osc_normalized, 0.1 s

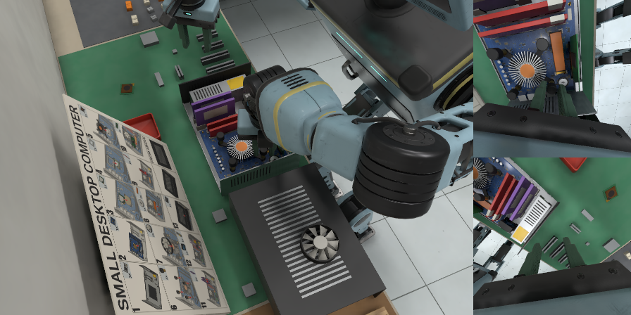R 401 -278 956, -1 0 -100, 70 -71 -1, 43. L 387 0 859, 0 0 -100, -85 52 0, 23. Base. Camera 668 400 1641, -24 -45 -86, -87 50 -2

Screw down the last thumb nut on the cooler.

[0.000, 0.000, 0.000, 0.000, 0.000, 0.000, 0.22, 0.000, 0.000, 0.000, 0.000, 0.000, -0.229, 0.75, 0.000, 0.000, 0.000]
